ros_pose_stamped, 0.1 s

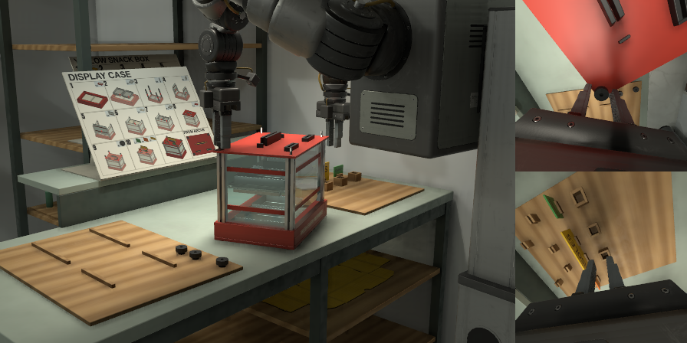R 642 -318 147, 0 0 -100, -100 0 0, 20. L 482 202 229, 0 0 -100, -96 27 0, 35. Base. Camera -587 957 454, 76 -61 -22, -63 -78 0
right_pose: {position: {x: 0.6424, y: -0.3178, z: 0.1466}, orientation: {x: 0.707, y: -0.708, z: 0.000, w: 0.000}}
right_gripper: {position: 0.0202}
left_pose: {position: {x: 0.4816, y: 0.2020, z: 0.2286}, orientation: {x: -0.605, y: 0.796, z: 0.001, w: 0.000}}
left_gripper: {position: 0.0351}
base: {forward: 0.0000, left: 0.0000, turn_left: 0.000}

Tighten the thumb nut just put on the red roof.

right_pose: {position: {x: 0.6425, y: -0.3177, z: 0.1467}, orientation: {x: 0.707, y: -0.708, z: 0.000, w: 0.000}}
left_pose: {position: {x: 0.4810, y: 0.2025, z: 0.2279}, orientation: {x: -0.785, y: 0.619, z: 0.001, w: 0.000}}
